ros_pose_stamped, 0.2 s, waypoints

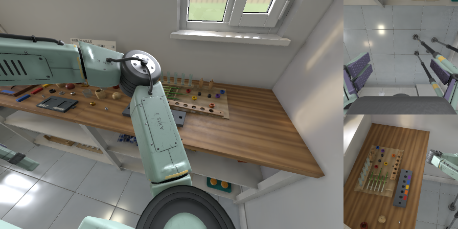R 258 429 214, 0 0 -100, 0 -100 0, 120. Base. Camera 233 20 501, 69 18 -71, 25 -97 0
pose: {position: {x: 0.2578, y: 0.4288, z: 0.2135}, orientation: {x: -1.000, y: 0.000, z: -0.001, w: 0.001}}
gripper: {position: 0.1199}
base: {forward: 0.0000, left: 0.0000, turn_left: 0.000}

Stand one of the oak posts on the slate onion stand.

pose: {position: {x: 0.2589, y: 0.4294, z: 0.2128}, orientation: {x: -1.000, y: 0.000, z: 0.000, w: 0.000}}
base: {forward: 0.0407, left: 0.0332, turn_left: -0.002}
